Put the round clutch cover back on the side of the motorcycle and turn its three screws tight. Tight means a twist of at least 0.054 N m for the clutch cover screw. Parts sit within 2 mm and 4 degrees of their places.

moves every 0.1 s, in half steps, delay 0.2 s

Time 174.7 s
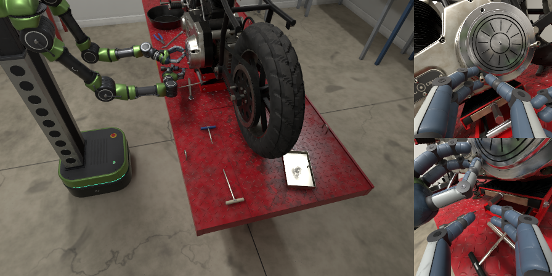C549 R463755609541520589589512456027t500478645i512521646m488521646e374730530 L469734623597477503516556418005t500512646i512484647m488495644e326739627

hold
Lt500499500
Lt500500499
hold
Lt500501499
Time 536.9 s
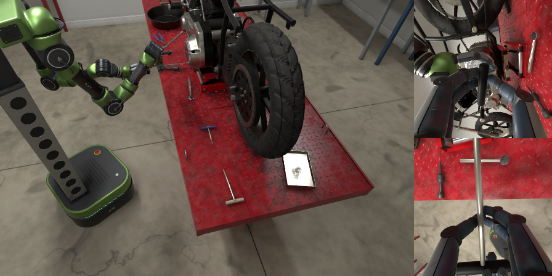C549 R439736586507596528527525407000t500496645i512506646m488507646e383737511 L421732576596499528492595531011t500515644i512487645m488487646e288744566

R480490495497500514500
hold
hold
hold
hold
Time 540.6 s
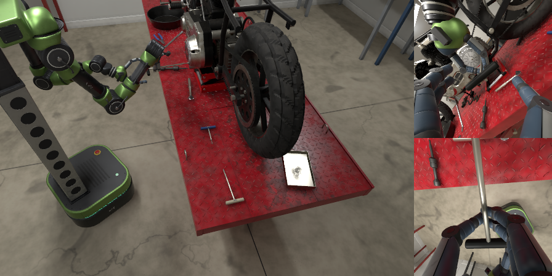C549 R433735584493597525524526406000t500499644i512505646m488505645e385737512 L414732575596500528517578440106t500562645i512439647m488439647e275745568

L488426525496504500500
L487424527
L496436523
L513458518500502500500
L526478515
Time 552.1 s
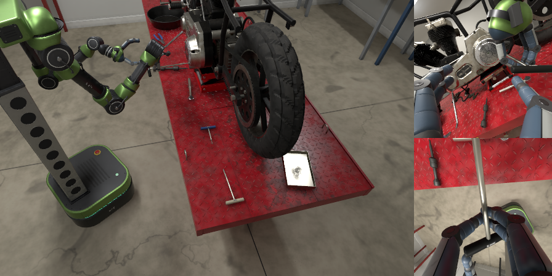C549 R433735584493597525524526406000t500499643i512504646m488505646e385737512 L408717597597500525517571431105t500562646i512439647m488439647e280745569

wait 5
L504516477t500492500i500509500m500508500
L509532455t500488500i500512500m500511500
L516546435t500488500i500512500m500511500
L520550427t500489500i500512500m500511500
L520552424t500488500i500512500m500511500
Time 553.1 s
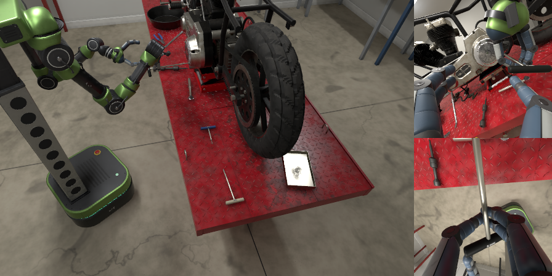C549 R433735584493597525524526406000t500499643i512504646m488505646e385737512 L409719595597500525517571431092t500555646i512446647m488446647e279745569

L519550426495500497500t500488500i500512500m500511500
L512538445464500491500t500488500i500512500m500512500
L508522465430500482500t500488500i500512500m500512500
L502508485399502476500t500488500i500512500m500512500
L497504496385502472500t500496500i500507500
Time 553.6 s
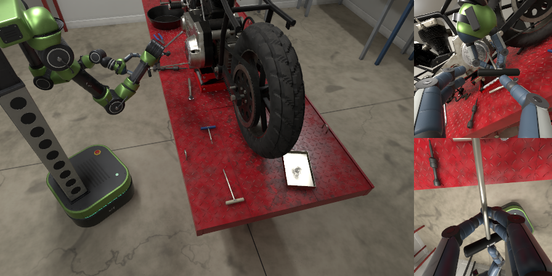C549 R433735584493597525524526406000t500499643i512504646m488505646e385737512 L413729581597500525519565426054t500535646i512466647m488464647e275745568

L497500501380502469500t500492498i500506499m500507499
L496498503378500468500t500496500i500503500m500504500
L496498503380498469500t500493498i500505499m500505499
L496500503383498471500t500500501i500501500m500501500
L498500503389498472500t500495499i500504499m500505499
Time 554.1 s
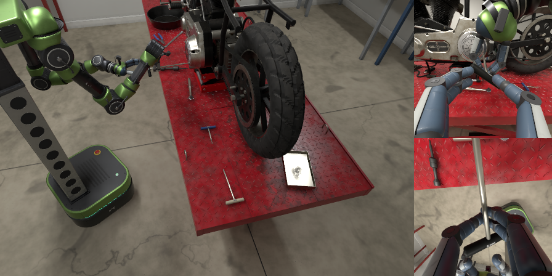C549 R433735584493597525524526406000t500499643i512504646m488505646e385737512 L414729580597500524524493403031t500524645i512476646m488475647e271745567

L499500502393500474500t500501501i500500501m500501500
L503502504409500479500
L509502505437500485500
L517502507
L524500506t500501500
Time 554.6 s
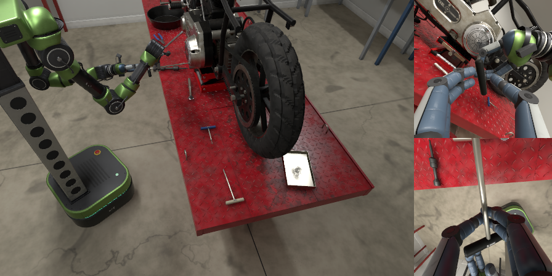C549 R433735584494597525524526406000t500499643i512504646m488505646e385737512 L414729580597501524517430431027t500522645i512478647m488478646e271745567

L527498506
L528498507
L525498505
hold
hold
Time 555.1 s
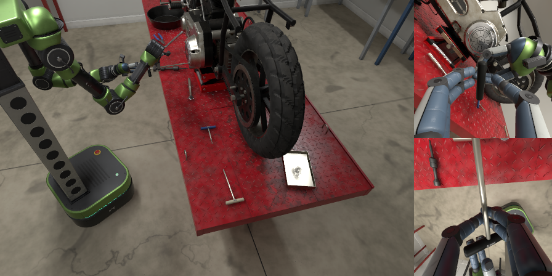C549 R433735584493597525524526406000t500499643i512504646m488505646e385737512 L418730581597500524516423438029t500524645i512478647m488478646e275745568

hold
hold
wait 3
L501500503
hold
L503502504
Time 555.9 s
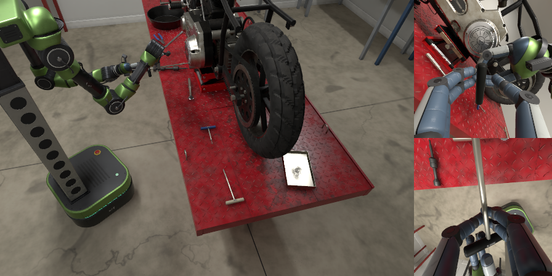C549 R433735584493597525524526406000t500499643i512504646m488505646e385737512 L420730582597501524516423438029t500524645i512478647m488478646e278745568

L501500503
L499500502
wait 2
Lt500496500i500505500m500503501
Lt500495500i500506500m500504500
Lt500495500i500506500m500505500
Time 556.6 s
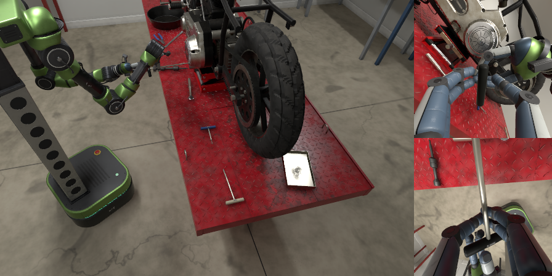C549 R433735584493597525524526406000t500499643i512504646m488505646e385737512 L421730582597500524516423438028t500524645i512478647m488478646e278745568

Lt500495500i500506500m500505500
Lt500495500m500505500
Lt500497499i500503499m500502499
Lt500490496i500509497m500507497
Lt500484492i500514494m500512495
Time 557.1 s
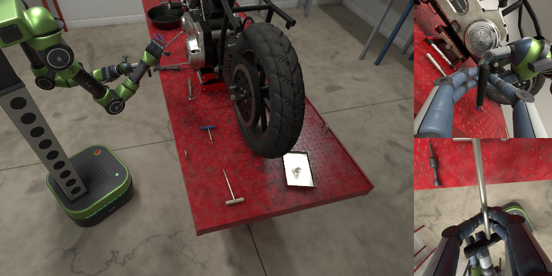C549 R433735584493597525524526406000t500499643i512504646m488505646e385737512 L421730582597501524516423438014t500516646i512485647m488484647e278745568

Lt500483492i500514494m500513495
Li500514494m500513495
Lt500483493i500515494m500514495
Lt500483492
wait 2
Lt500491496i500508497m500507497
Lt500500501i500501500m500501500
L497498498t500501500i500499500m500499500
L495500497t500501500i500499500m500499500
Lt500500499
hold
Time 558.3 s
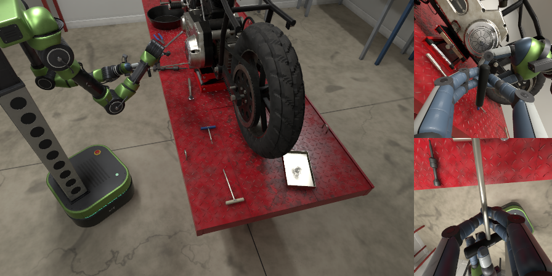C549 R433735584494597525524526406000t500499643i512504646m488505646e385737512 L421730582597501524516423438013t500516645i512486647m488485646e278745568

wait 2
Lt500498500i500504499m500502500
Lt500487495i500512495m500511496
Lt500477489i500519491m500519492
Lt500476487i500520491m500520491
hold
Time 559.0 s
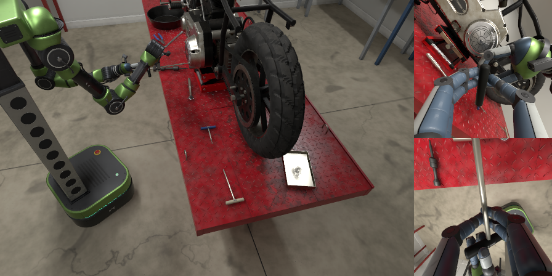C549 R433735584493597525524526406000t500499643i512504646m488505646e385737512 L421730582597501524516423438012t500515644i512487646m488485646e278745568

Lt500479489
Li500520491
Lt500479489m500520491
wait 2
L497496496515500502500
L497494496531500506500
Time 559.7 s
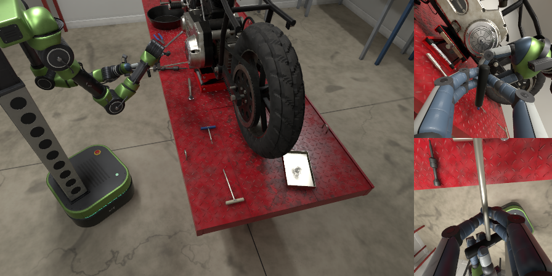C549 R433735584494597525524526406000t500499643i512504646m488505646e385737512 L420730582597501524516423438009t500513643i512488646m488486646e278745568

L498492495544500511500
L497490494550500512500
L498492495552500513500
L499492493552500513500
L499494493552500513500
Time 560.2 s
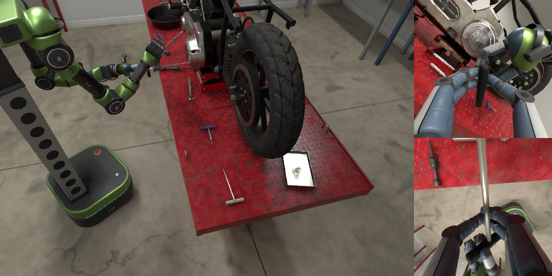C549 R433735584493597525524526406000t500499643i512504646m488505645e385737512 L420729581597500524520442421009t500513643i512488646m488486645e278745568

L500494491554500514500
L499496493554500514500
L501496494555500512500
L501496494553500511500
L502498492552500513500
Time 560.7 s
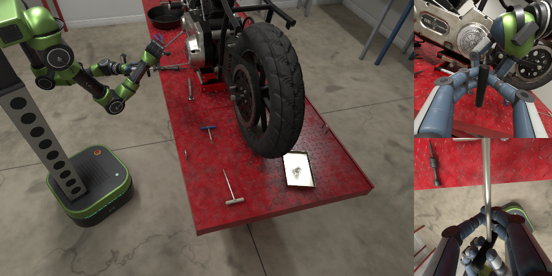C549 R433735584493597525524526406000t500499643i512504646m488505645e385737512 L421728580597501525524471407009t500513643i512488646m488486645e278745568

L500496491552500513500
L500498491552500513500
L500498491554500514500
L500498491554500514500
L500500491554500514500
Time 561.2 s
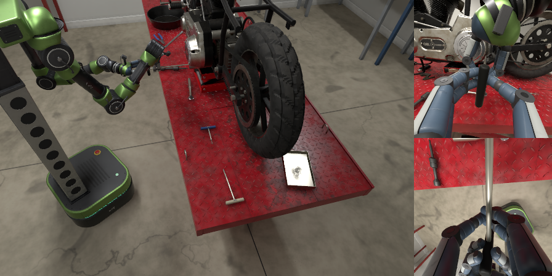C549 R433735584493597525524526406000t500499643i512504646m488505645e385737512 L421728578597500525525506403009t500513643i512488646m488486645e279745568

L498502492552500513500
L499502493552500513500
L499502493550500512500
L498500495538500510500
hold
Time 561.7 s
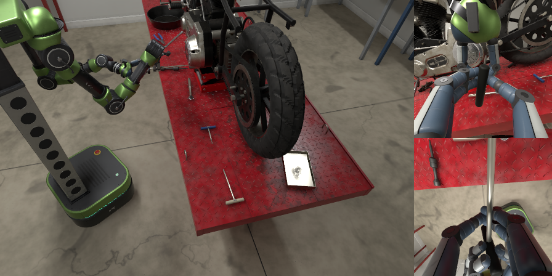C549 R433735584493597525524526406000t500499643i512504646m488505645e385737512 L422729577597500525522545413009t500513643i512488646m488486645e282745569

hold
hold
hold
hold
L499500497511500501500
L497502496522500506500
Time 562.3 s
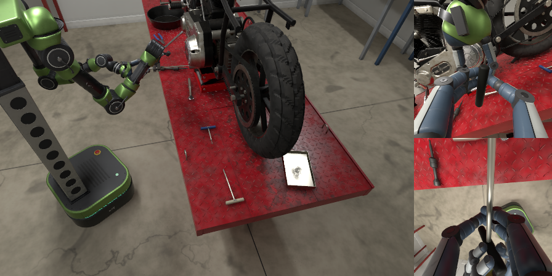C549 R433735584493597525524526406000t500499643i512504646m488505645e385737512 L422729576597501525521554418009t500513643i512488646m488486645e282745569

L498504495530500508500
L498504495535500508500
L498504495536500509500
L497502496535500508500
L497500498526500507500t500479490i500521491m500521490
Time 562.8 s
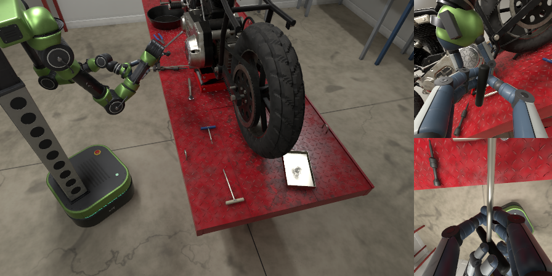C549 R433735584493597525524526406000t500499643i512505646m488505645e385737512 L422729576597500525518566427009t500513643i512488646m488486645e283745569

L498500499
hold
hold
hold
L498500499511500501500t500480490i500519491m500520491
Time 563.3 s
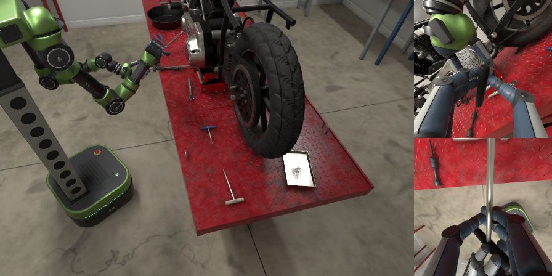C549 R433735584493597525524526406000t500499643i512505646m488505645e385737512 L422730576597500525516576437009t500513643i512488646m488486645e284745568

L498500499522500506500
L499502497530500508500t500481491m500519491
L499502497534500510500
L499504497536500509500
L499502497535500508500
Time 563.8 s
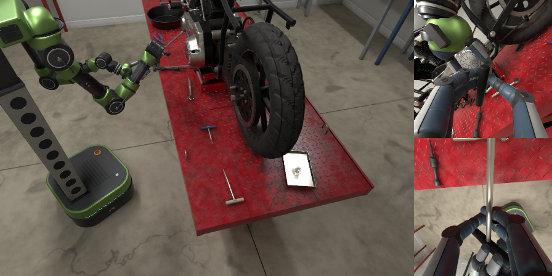C549 R433735584493597525524526406000t500499643i512505646m488505645e385737512 L422730575597500525514582445009t500513643i512488646m488486645e284745568

L499502497527500506500
hold
hold
hold
hold
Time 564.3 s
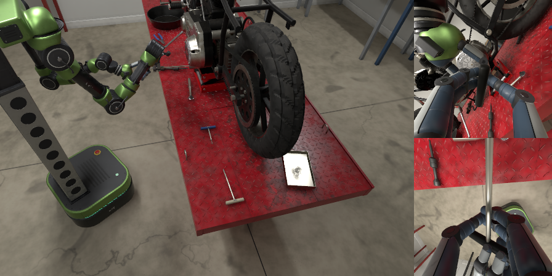C549 R433735584493597525524526406000t500499643i512505646m488505645e385737512 L422731575597500525510591461009t500513643i512488646m488487645e286745568

L498500499510500503500
L497502498522500506500
L497502498530500508500
L497504498534498510500
L498504499535498511500
L499504497535500508500
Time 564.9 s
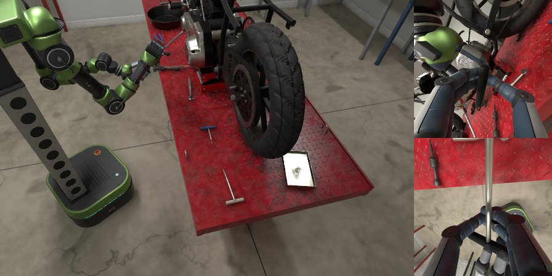C549 R433735584493597525524526406000t500499643i512505646m488505645e385737512 L422731575597500525507595471009t500514643i512488646m488487645e286744568

L497502496527500506500
hold
hold
hold
hold
